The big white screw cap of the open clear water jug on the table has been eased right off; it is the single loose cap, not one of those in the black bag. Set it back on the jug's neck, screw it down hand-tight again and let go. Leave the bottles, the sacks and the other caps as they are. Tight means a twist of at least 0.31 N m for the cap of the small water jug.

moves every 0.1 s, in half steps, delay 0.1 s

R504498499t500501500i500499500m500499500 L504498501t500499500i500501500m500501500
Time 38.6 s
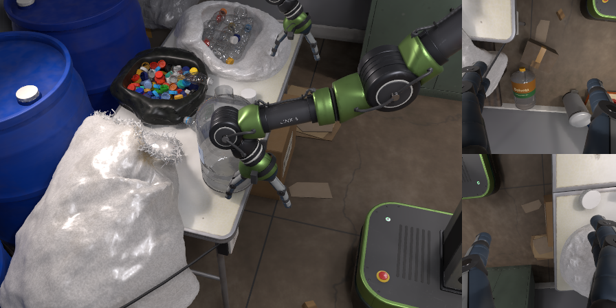C548 R540728574500600500405500530126t500425646i512574647m488574647e602642555 L502728424500600500595500470126t500575645i512426647m488426647e567643430

R496512487495504513500t500509500i500491500m500491500 L500504498507492507500t500491500i500509500m500509500
R485534469488510530500t500512500i500488500m500488500 L497516493519478520500t500488500i500512500m500512500
R480548452479516547500t500511500i500489500m500489500 L495522485529466528500t500489500i500511500m500511500
R480550441474520554500t500510499i500490499m500490499 L491520480535458533500t500489500i500511500m500511500
R483542438471524556500t500510500i500490500m500490500 L490514476537454531500t500492500i500506500m500506500
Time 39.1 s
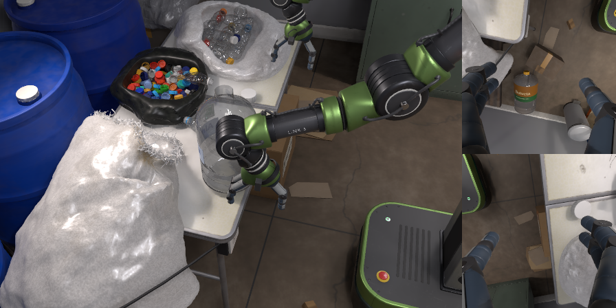C548 R537735568479598492409484537103t500439646i512559647m488559647e611650553 L500732423487598512598515486104t500561646i512440647m488440647e573648425

R487534439469528555500t500506501i500496501m500496501 L489506472537452529500t500494501i500505501m500505501
R490526443466534553500t500502500i500497500m500497500 L486500467538450527500t500498500i500502500m500502500
R493518448464538550500t500504500i500496500m500496500 L483494460538450527500t500497500i500504500m500504500
R497510459465542546500t500514500i500489500m500489500 L482490454536448525500i500503499m500503499
R502504468466544542500t500502500i500499500m500499500 L481484448536448523500i500501500m500501500
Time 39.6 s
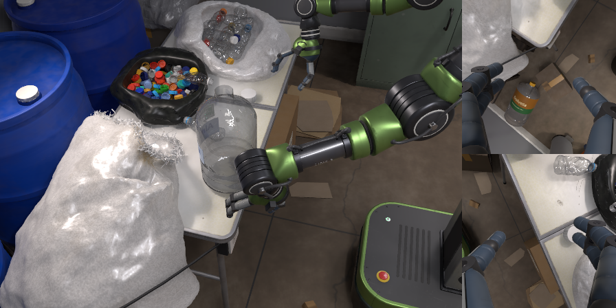C548 R533740556444581481430466562083t500450646i512550647m488550647e629661549 L496732416461588528591532526090t500554646i512447647m488447647e583654417

R508500481466548539500t500497499 L482480442537446521500t500487500i500509500m500509500
R512498490465550534500 L479474435537446519500t500501500i500501500m500501500
R518498503466554530500 L479472427536444517500t500494500i500506500m500506500
R523500517466556528500t500499500 L478470421536444517500t500505499i500497499m500497499
R529504528467556524500 L479468415536444515500i500497500m500497500
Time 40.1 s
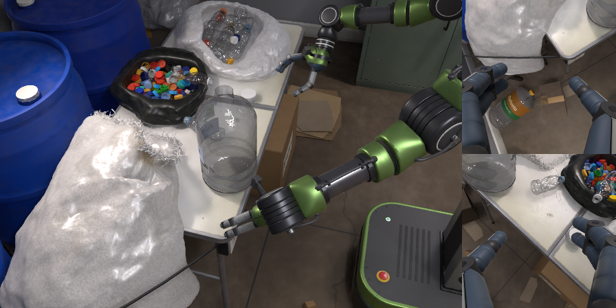C548 R535740554422561489465471589087t500447645i512551647m488551647e645666544 L491727402439574529569530566080t500549646i512452647m488452647e588655410

R535508539468558519500 L480466409536446515500
R540514548471560515500 L484464401538446513500i500498500m500498500
R544518557472562511500 L487464396539446511500t500501500
R553526563472562509500 L490464388539444511500
R561530566473562505500 L493464383537444509500
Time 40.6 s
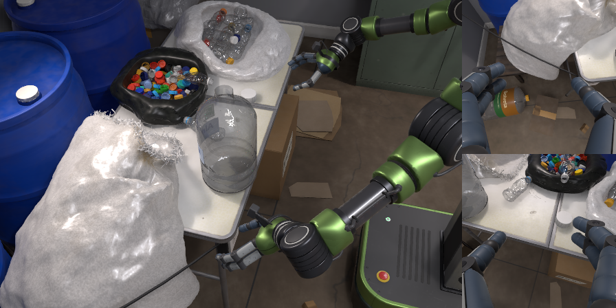C548 R542743564416553512508490599087t500447645i512551647m488551647e657668540 L486720381424562520535513593087t500553645i512448647m488448647e589653400

R553528555477550504500 L497472406531456508500
R534516535487532502500 L501480441
R517508517 L502492476508488501500
hold
L502498500500498500500
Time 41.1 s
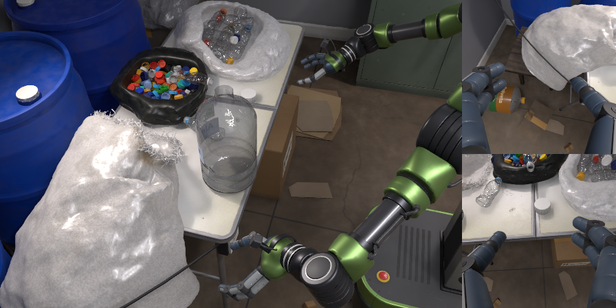C548 R549746572419553526530500595087t500447645i512551647m488551647e661669538 L485717369419557513516501599088t500553645i512448647m488448647e590651395

hold
hold
hold
L504494501
R502496500 L506494503
hold
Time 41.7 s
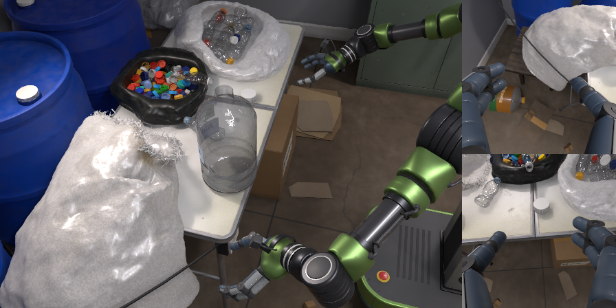C548 R549746572419553526530499595087t500447645i512551647m488551647e662669537 L486716369419557513516501599088t500553645i512448647m488448647e590652396

hold
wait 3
L502496500
Re502508498 Le502508500
R504498501
Re509518494 Le505524505
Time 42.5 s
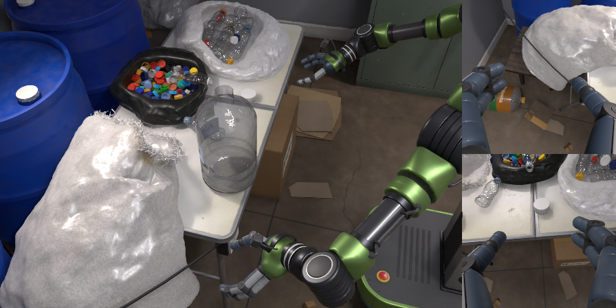C548 R549746572419553526530499595087t500447645i512551647m488551647e662670537 L486716369419557513516501599088t500553645i512448647m488448647e591653396

Re511522494 Le507530507
Re514528492 Le509536508
Re514532492 Le509538508
R502498502e514534492 Le509542508
Re516538491 Le509546508
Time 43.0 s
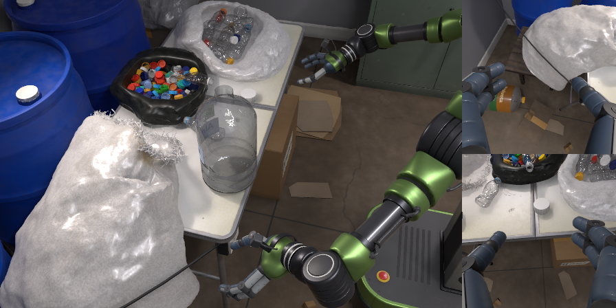C548 R549746572419553526530499595087t500447645i512551647m488551647e665675535 L486716369419557513516501599088t500553645i512448647m488448647e592660398

Re516542491 Le509550508
Re516544491 Le509552508
R502498500e516548491 Le507554505
Re516550491 Le507556505
Re516552491 Le505558505
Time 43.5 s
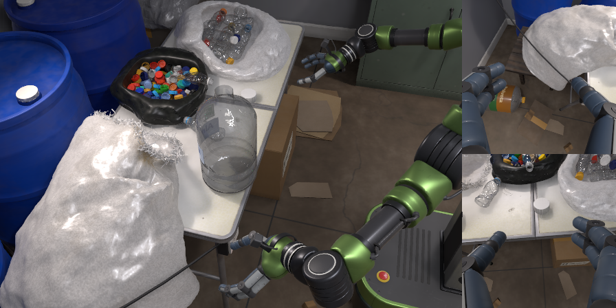C548 R549746572420553526530499595087t500447645i512551647m488551647e669684533 L486716369419557513516501599088t500553645i512448647m488448647e594671399

Re516554491 L504496503e506558503
Re514554492 Le504558503
Re512554492 Le502556500
Re511554494 L502496500e500554500
Re509554494 Le498554498
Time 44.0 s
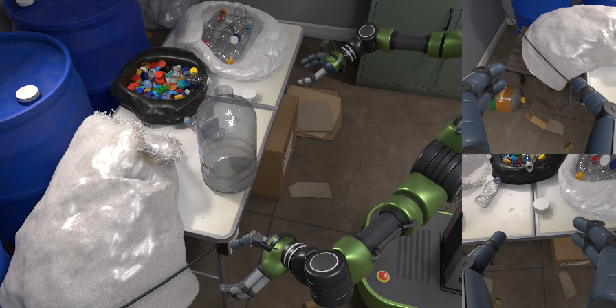C548 R549746572420553526530499595087t500447645i512551647m488551647e672695531 L486716369419557513516501599088t500553645i512448647m488448647e595683400

Re509554496 Le498554498
Re507554495 Le496554497
Re507554497 Le496552497
Re505554497 Le494552497
Re502554498 Le495550495
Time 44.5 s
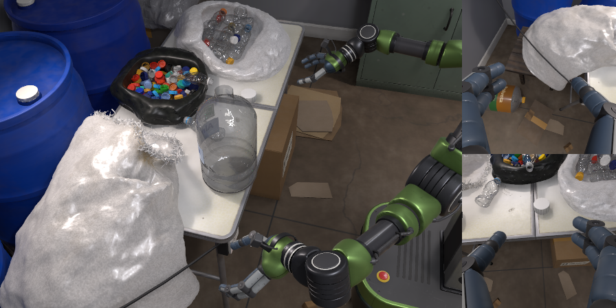C548 R549746572420553526530499595087t500447645i512551647m488551647e673706530 L486716369419557513516501599088t500553645i512448647m488448647e595693399

Re502554498 Le493550495
Re500554500 Le493550495
Re500556500 Le493548495
Re500556500 Le491548492
Re498556502 Le491548492
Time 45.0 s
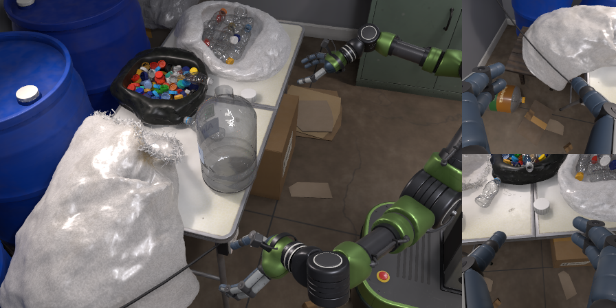C548 R549746572420553526530499595087t500447645i512551647m488551647e674717530 L486716369419557513516501599088t500553645i512448647m488448647e593704398

Re496556501 Le489546492
Re495554503 Le489544492
Re495548503 Le491538492
R502500502e495540503 L504500503e491532492
Re495534503 Le493526495
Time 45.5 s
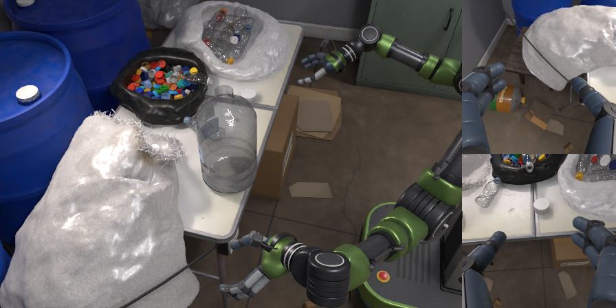C548 R549746572420553526530499595087t500447645i512551647m488551647e673728531 L486716369419557513516501599088t500553645i512448647m488448647e591712397

Re495528503 Le493522495
Re495524503 Le495518495
L502498500
Re498516502 Le496512497
L502500500
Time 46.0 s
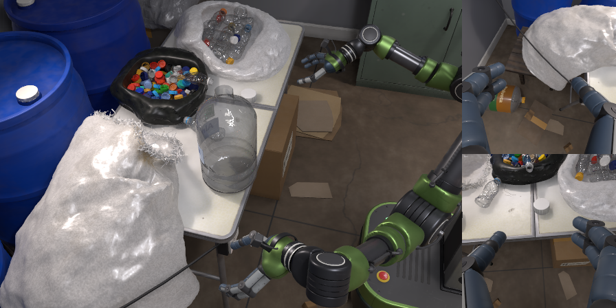C548 R549746572419553526530499595087t500447645i512551647m488551647e672732531 L486716369419557513516501599088t500553645i512448647m488448647e590716396

hold
hold
hold
R471524513
R438546525498500502500
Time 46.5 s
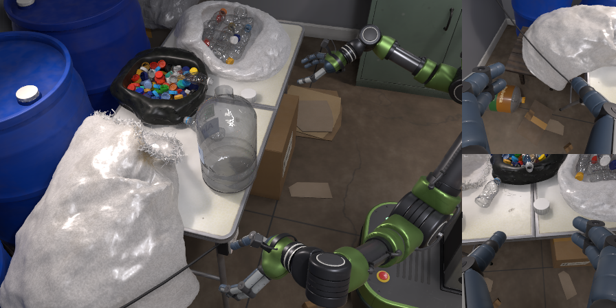C548 R549746572419553526530499595087t500447645i512551647m488551647e672733531 L486716369419557513516501599088t500553645i512448647m488448647e590716396

R417566533
R410574536 L502498502
R412580535
R414582535
R417586533
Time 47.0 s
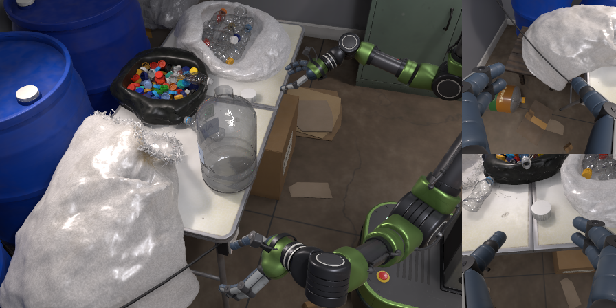C548 R532760578419553525530501595087t500447645i512551647m488551647e656733540 L486716369419557513516501599088t500553645i512448647m488448647e590716396

R423582533
R447560523
R473532513
hold
hold
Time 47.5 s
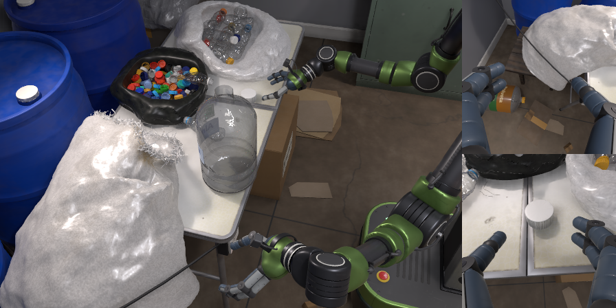C548 R520773583419553525530500595087t500447645i512551647m488551647e646731546 L486716369419557513516501599088t500553645i512448647m488448647e590716396

hold
hold
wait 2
R500500502
hold
hold
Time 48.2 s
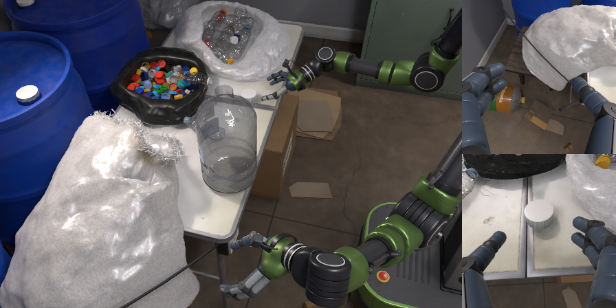C548 R520773583419553525530500595087t500447645i512551647m488551647e645731546 L486716369419557513516501599088t500553645i512448647m488448647e590716396

hold
R474516509
R446532518
R424544527
R422550528
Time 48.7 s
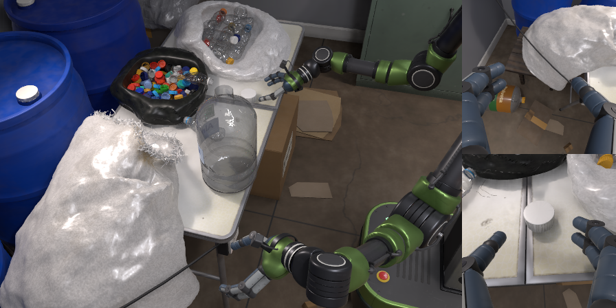C548 R514776585419553525530501595087t500447645i512551647m488551647e638728550 L486716369419557513516501599088t500553645i512448647m488448647e590716396

R435542523
R452532518
R474518509
hold
hold
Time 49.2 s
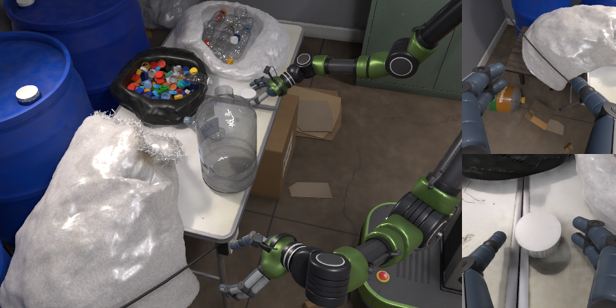C548 R503783589419553525530500595087t500447645i512551647m488551647e625722556 L486716369419557513516501599088t500553645i512448647m488448647e590716396

hold
Rm500501499 L502498502
hold
Rt500505500i500496500m500496500
Rm500495500
Rt500505500m500494500
R502498500t500505500i500496500m500495500
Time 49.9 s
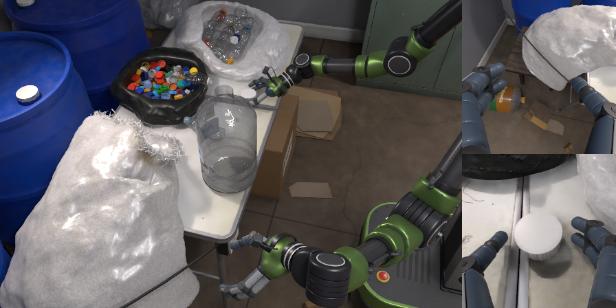C548 R502784589419553525530500595081t500451645i512549647m488549646e625722556 L486716369419557513516501599088t500553645i512448647m488448647e590716396

Rt500505500i500496499m500495500
Rt500505500i500496499m500495500
Rt500505500i500495500m500495500
Rt500505500i500495500m500495500
Rt500505500i500495500m500495500
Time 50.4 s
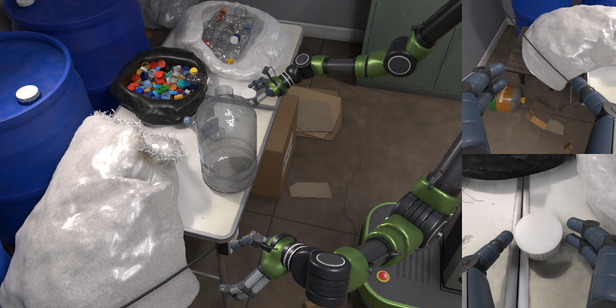C548 R502784589419553525530500595067t500458645i512543646m488542646e625722556 L486716369419557513516501599088t500553645i512448647m488448647e590716396

Rt500505500i500495500m500495500
Rt500505500i500495500m500495500
Rt500505500i500495500m500495500
Rt500501500i500495500m500495500
Rt500502500i500499500m500498500
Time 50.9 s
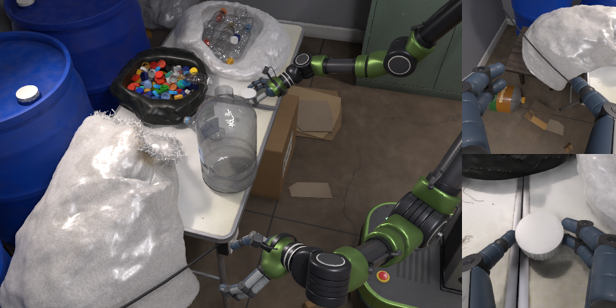C548 R502784589419553525530500595056t500463646i512536647m488536647e625722556 L486716369419557513516501599088t500553645i512448647m488448647e590716396

Rt500506499i500497500m500496500
Rt500511498i500494499m500494499
R502492502
R502482502t500510498i500492499m500492499
R502454500500494502500
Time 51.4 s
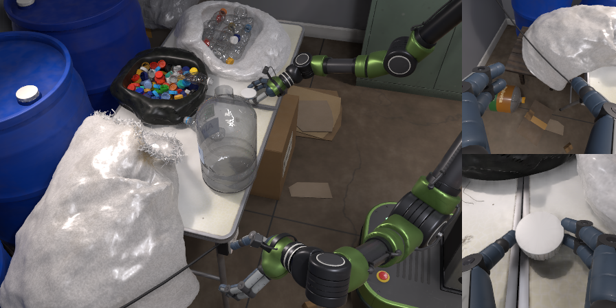C548 R502783589419553525530501595054t500465645i512536647m488536647e625722555 L486716369419557513516501599088t500553645i512448647m488448647e590716396

R505418493499482506500
R507388483498474510500
R511374472498468510500
R514372458498466512500
R514376444498464512500
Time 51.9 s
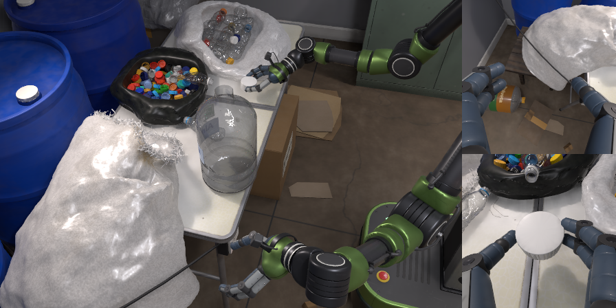C548 R503762585413549511514503599054t500465645i512536647m488536647e629724555 L486716369419557513516501599088t500553645i512448647m488448647e590716396

R517382432498466512500
R516386424498466510500
R516390415498466510500
R517396410498466510500
R515402405498468510500
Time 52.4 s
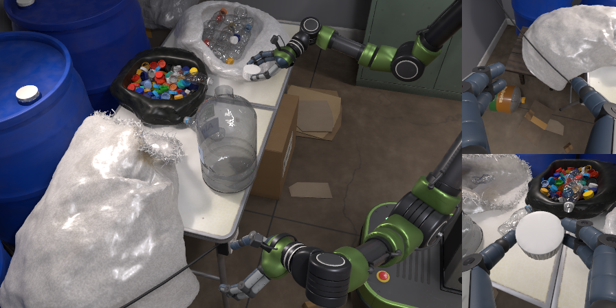C548 R506739568410543489490504599054t500465645i512536647m488536647e631726553 L486716369419557513516501599088t500553645i512448647m488448647e590716396

R514406403498468512500
R513410397498468512500
R513414395498468512500
R512418392498468510500
R510420392498466510500
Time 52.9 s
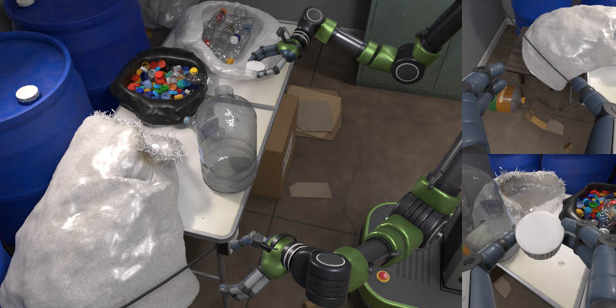C548 R508721547412536469468503595054t500465645i512536647m488536647e629725550 L486716369419557513516501599088t500553645i512448647m488448647e590716396

R506424389498466510500
R501426384496464511500
R495428383496462511500
R487430384497460514500
R485442404498466512500
